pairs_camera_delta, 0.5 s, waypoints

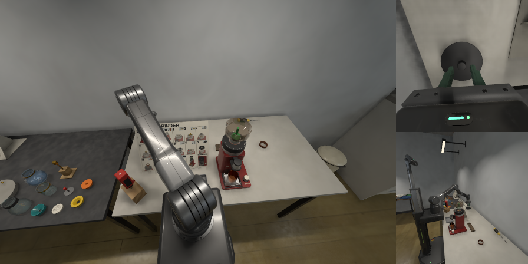R -379 -23 1071, 0 69 73, 9 72 -68, 40. Base. Camera 817, 0 -69 -73

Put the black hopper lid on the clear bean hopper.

position x=+1 y=+20 z=+21 rotation rx=-0.1 ry=+0.1 rz=-0.1 grip=-6 | base forward=+0 left=+0 turn_left=+0.0
